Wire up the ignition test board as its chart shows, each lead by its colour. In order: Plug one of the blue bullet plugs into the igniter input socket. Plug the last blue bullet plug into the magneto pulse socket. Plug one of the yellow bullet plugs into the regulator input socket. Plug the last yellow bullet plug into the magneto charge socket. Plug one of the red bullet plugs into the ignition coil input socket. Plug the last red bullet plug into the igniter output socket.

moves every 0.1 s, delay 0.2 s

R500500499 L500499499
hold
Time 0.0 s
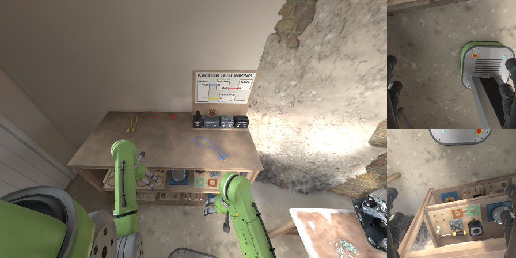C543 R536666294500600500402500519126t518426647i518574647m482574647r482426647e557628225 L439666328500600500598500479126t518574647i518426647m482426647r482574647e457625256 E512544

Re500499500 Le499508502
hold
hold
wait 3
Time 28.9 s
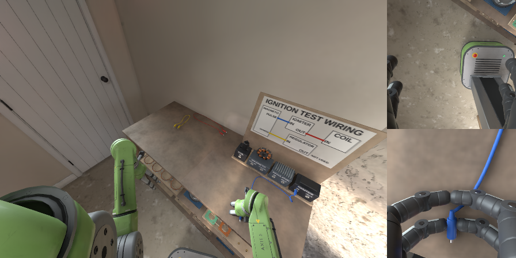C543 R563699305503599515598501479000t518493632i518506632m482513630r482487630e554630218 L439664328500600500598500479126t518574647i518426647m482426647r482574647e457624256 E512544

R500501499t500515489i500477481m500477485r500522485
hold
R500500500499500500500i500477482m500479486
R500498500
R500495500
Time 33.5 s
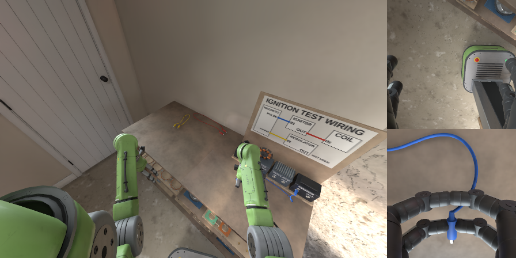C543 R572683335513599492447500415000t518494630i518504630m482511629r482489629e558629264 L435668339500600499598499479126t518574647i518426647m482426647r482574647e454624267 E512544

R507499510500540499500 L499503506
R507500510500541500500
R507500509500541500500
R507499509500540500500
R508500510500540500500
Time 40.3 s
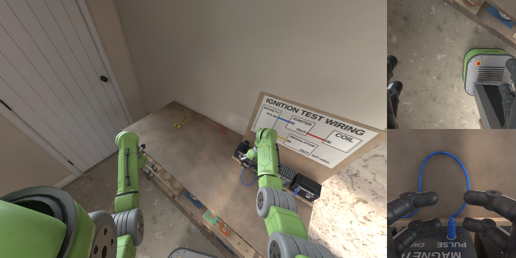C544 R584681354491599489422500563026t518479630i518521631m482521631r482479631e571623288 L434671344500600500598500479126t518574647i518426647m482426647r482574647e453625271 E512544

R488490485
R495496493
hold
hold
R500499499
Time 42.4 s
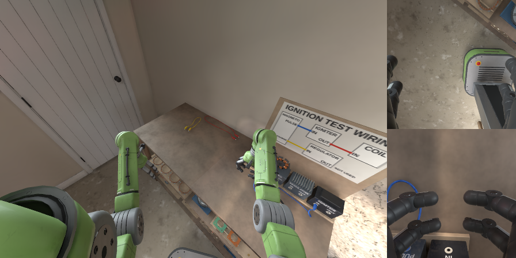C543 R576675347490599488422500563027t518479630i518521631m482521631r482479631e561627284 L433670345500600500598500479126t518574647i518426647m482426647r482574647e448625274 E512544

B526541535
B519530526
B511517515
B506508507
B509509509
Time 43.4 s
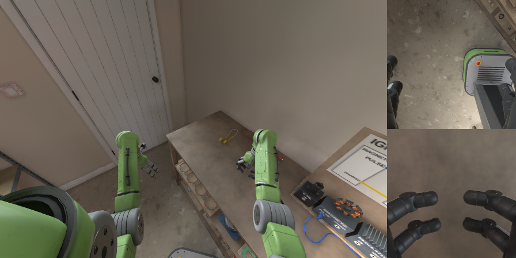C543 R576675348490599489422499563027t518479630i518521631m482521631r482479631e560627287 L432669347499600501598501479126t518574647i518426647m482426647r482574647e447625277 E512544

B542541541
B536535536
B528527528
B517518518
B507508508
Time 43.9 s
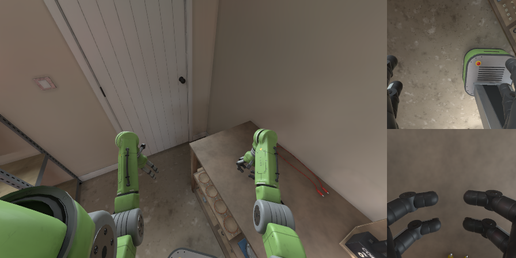C544 R578675344491599488422501563027t518479630i518521631m482521631r482479631e568626276 L435671343501600499598499479126t518574647i518426647m482426647r482574647e455625268 E512544

hold
R502498497
hold
hold
hold
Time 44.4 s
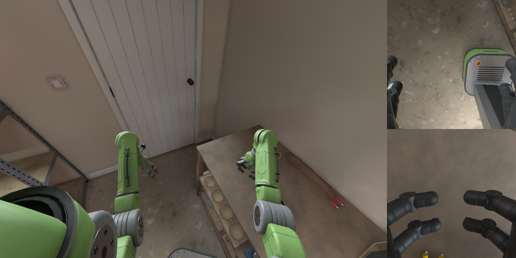C543 R578675345491599488422500563027t518479630i518521631m482521631r482479631e566627279 L434670344500600500598500479126t518574647i518426647m482426647r482574647e453625271 E512544

hold
hold
hold
hold
hold
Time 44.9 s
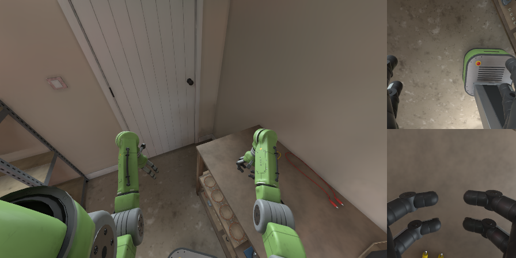C544 R577675345491599488422500563027t518479630i518521631m482521631r482479631e567626279 L434671344500600500598500479126t518574647i518426647m482426647r482574647e453625271 E512544

E491500
E468499
E435498
E400497
E373496
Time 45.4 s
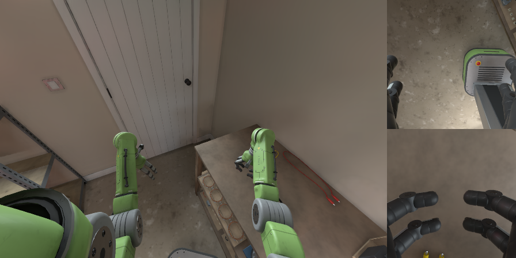C543 R570675350492599487418500558027t518479630i518521631m482521631r482479631e563627283 L427671340500600500599500486126t518574647i518426647m482426647r482574647e450625268 E508544

E357496
E355496
E368497
E394497
E430498
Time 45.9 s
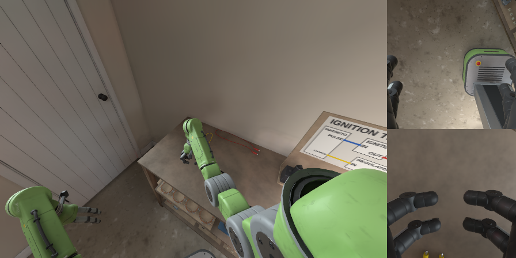C542 R491675366500599485400500502027t518479630i518521631m482521631r482479631e523627306 L378671278500600500590500543126t518574647i518426647m482426647r482574647e438625231 E474543

hold
hold
hold
hold
hold
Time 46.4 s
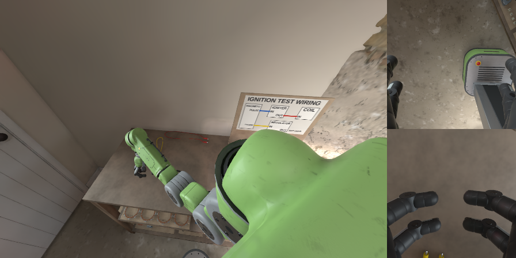C542 R441676351506599486407500465027t518479630i518521631m482521631r482479631e493627308 L369671227500600500567500574126t518574647i518426647m482426647r482574647e442625206 E452542

hold
R501498503500495500500
R500497508500489500500
R500494517499478500500
R501493525498468499500
R501490533499459499500
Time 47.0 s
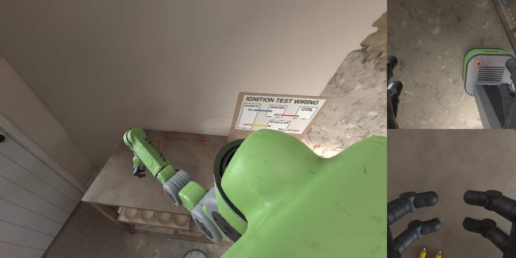C542 R440675353507599486411500454027t518479630i518521631m482521631r482479631e490624310 L369671226500600500567500574126t518574647i518426647m482426647r482574647e442625206 E452542

R500489537499453498500
R500487538500450498500
R500486537500450498500
R501487537500450498500
R501487538501450498500
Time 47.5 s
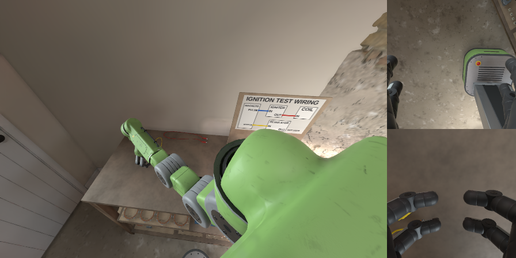C542 R440670371519598494470500405027t518479630i518521631m482521631r482479631e482609321 L370671226500600500567500574126t518574647i518426647m482426647r482574647e443625205 E452542

R502487538502450498500
R502487538502450498500
R503487538502450499500
R503488538503450499500
R503489538503450499500
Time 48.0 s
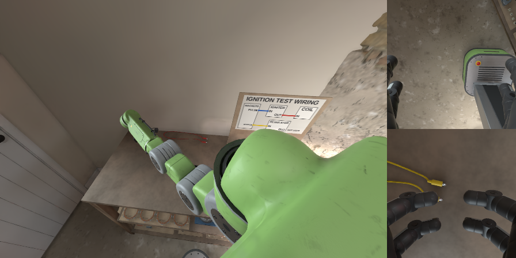C542 R440664392520597513556499417027t518479630i518521631m482521631r482479631e480601327 L370671226500600500567500574126t518574647i518426647m482426647r482574647e443625206 E452542

R502488537503450500500
R501488534503455500500
R500490529503461501500
R500493521503472501500
R501496512502483501500
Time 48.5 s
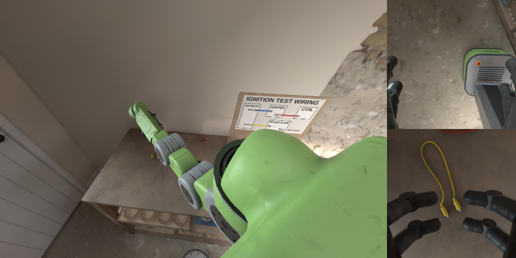C542 R440658411504596527599499487027t518479630i518521631m482521631r482479631e485597333 L370671226500600500567500574126t518574647i518426647m482426647r482574647e443625205 E452542

R501498505501492501500
hold
hold
hold
hold
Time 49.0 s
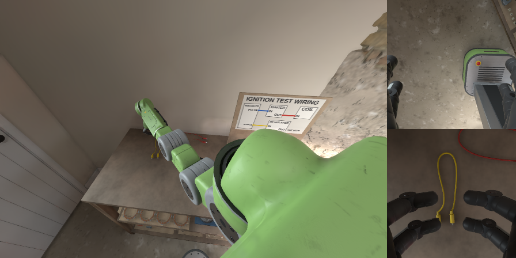C542 R439657416497596529600500509027t518479630i518521631m482521631r482479631e486597334 L370671226500600500567500574126t518574647i518426647m482426647r482574647e443625205 E452542

hold
R501502499e499500500 L501503499e498504501
R501509498e499507501 L501510499e498510501
R501517498e499514501 L501517499e499517501
R500523499e499519501 L500523500e499521501
R500524499e499521501 L500525500e499523501
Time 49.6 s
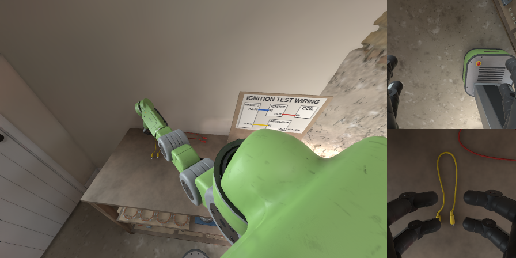C542 R439658416497596529600500509027t518479630i518521631m482521631r482479631e486596334 L370672226500600500567500574126t518574647i518426647m482426647r482574647e443625206 E452542

R501524499e499523501 L501525499e499523500
R501522499e499522500 L501522499e499523500
R501521499e499522501 L501522499e499523501
R501522498e499522500 L501522499e498523501
R501522498e499522500 L501522499e499522501
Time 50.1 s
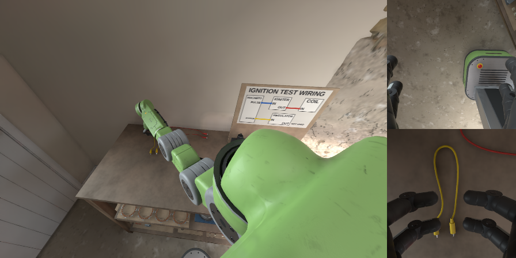C542 R439659416497596529600500509027t518479630i518521631m482521631r482479631e486595334 L370673226500600500567500574126t518574647i518426647m482426647r482574647e443625205 E452542

R501521499e499521501 L500521499e498522501
R501520499e499521501 L500521499e498522501
R501521499e499521501 L501521499e499522501
R501519499e499520500 L501519499e499521501
R501514499e499518501 L501515500e498519501
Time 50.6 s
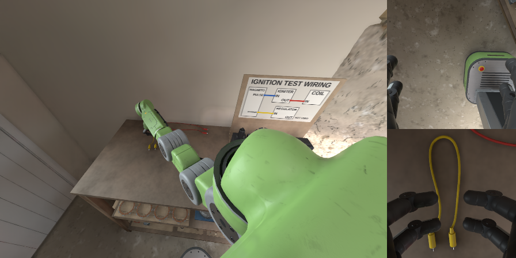C542 R439659416497596529600500509027t518479630i518521631m482521631r482479631e486596334 L369673226500600500567500574126t518574647i518426647m482426647r482574647e443625205 E452542

R501506499e499510500 L500508500e498511501
hold
L501499499
hold
L501500499
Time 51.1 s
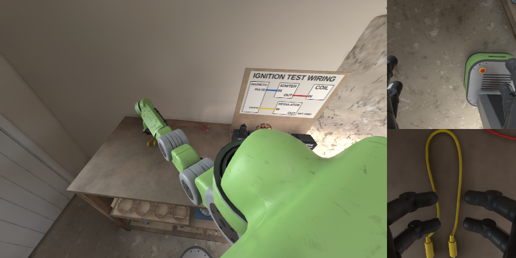C542 R439657416497596529600500509027t518479630i518521631m482521631r482479631e486596334 L369672226500600500567500574126t518574647i518426647m482426647r482574647e443626206 E452542

hold
R501501495500499500500
R502503490
R504507481501497500500
R505510473501496500500
R504513472500496499500
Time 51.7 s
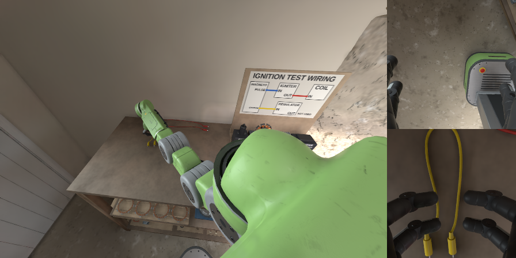C542 R440659413496596529599501511027t518479630i518521631m482521631r482479631e488601331 L370672226500600500567500574126t518574647i518426647m482426647r482574647e443626205 E452542

R502514479t500502500i500499500m500499500r500501500
R503513488499498500500t500503500i500498499m500497499r500503499
R505510495500499500500t500501500i500499500m500499500r500501500
R506508499t500501500i500498499m500498499r500502499
R506510499t500504499i500494498m500494498r500505498
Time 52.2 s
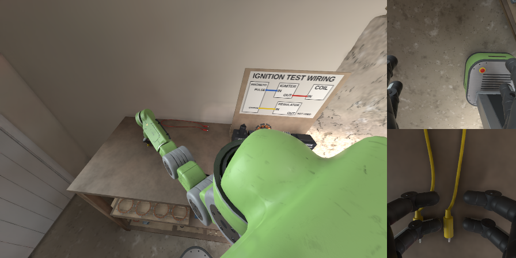C542 R441665404495595530599500516023t518481630i518520630m482519630r482481630e491609324 L369672226500600500567500574126t518574647i518426647m482426647r482574647e442626206 E452542

R504511499497500499500t500508496i500488494m500488494r500512494
R502510499494500498500t500513493i500481489m500481489r500518490
R500504501492500498500t500514492i500480488m500481489r500519489
R500502500492500498500t500510496i500486494m500483492r500517492
R501501499494500499500t500504499i500494499m500487495r500513495
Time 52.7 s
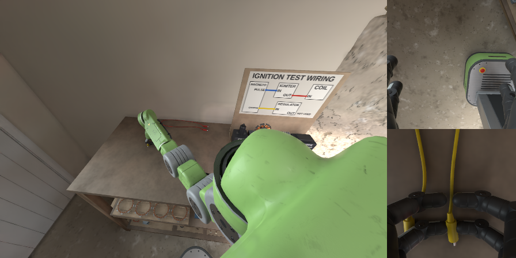C542 R442668404496597523599500516000t518492625i518505622m482511625r482489625e490607327 L369672226500600500567500574126t518574647i518426647m482426647r482574647e442626206 E452542

Rt500506498i500491496m500484493r500516493
R501501499499500500500t500506497i500490494m500483491r500517491
R501501499499500500500
Rt500506496
hold
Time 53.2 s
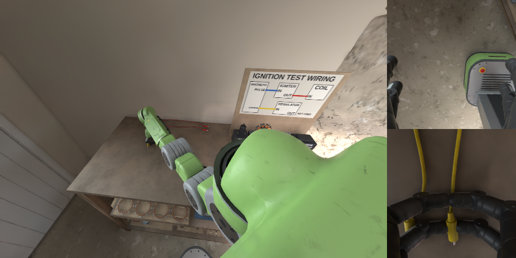C542 R442668404497599516599500516000t518493626i518504625m482511627r482489627e489603330 L369672226500600500567500574126t518574647i518426647m482426647r482574647e442626206 E452542

hold
R501500499499500500500
hold
hold
R502500499500500500500
hold
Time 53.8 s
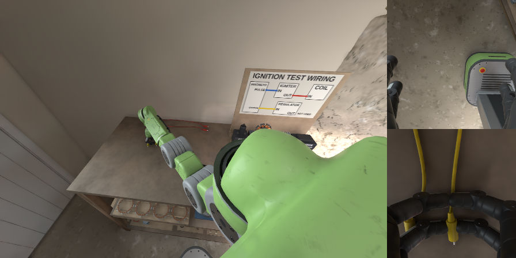C542 R442668404498599515599500516000t518493626i518504625m482511627r482489627e489602331 L369672226500600500567500574126t518574647i518426647m482426647r482574647e442626206 E452542

R501500499499500500500
hold
R501499500
R501496500
R501491500
R501485499
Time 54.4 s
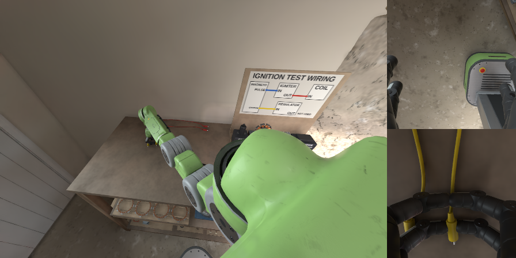C542 R443667404498599514599500516000t518493626i518504625m482511627r482489627e488601332 L369672226500600500567500574126t518574647i518426647m482426647r482574647e443626206 E452542

R501482499m500482490
R501482499
R500485499
R500490499
R500494499
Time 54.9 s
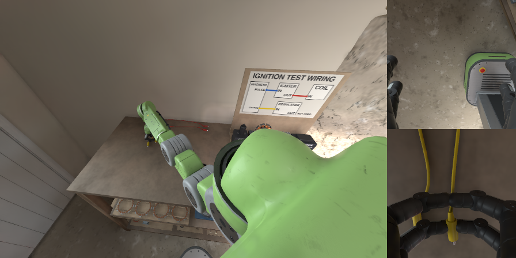C542 R443660404497599514599500516000t518493626i518504625m482511628r482489627e489599331 L369672226500600500567500574126t518574647i518426647m482426647r482574647e443626206 E452542

hold
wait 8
R500499499
hold
hold
hold
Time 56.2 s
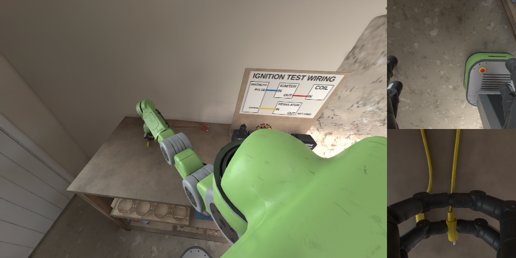C542 R442659404498599514599500516000t518493626i518504625m482511628r482489627e488598331 L369672226500600500567500574126t518574647i518426647m482426647r482574647e443626206 E452542

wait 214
R507495498
R514490496
R525484492500502500500
R536481487500504500500
R548483480500510500500
R556488475499515499500
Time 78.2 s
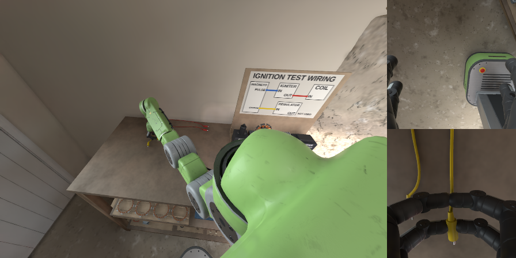C542 R451653401497599515599501513000t518493626i518504625m482511628r482489627e495601327 L370672226500600500567500574126t518574647i518426647m482426647r482574647e443626205 E452542

R561493472499518499500
R562496472499520499500
R562498473498523499500
R562499475498525499500
R563499477498528499500e524511478
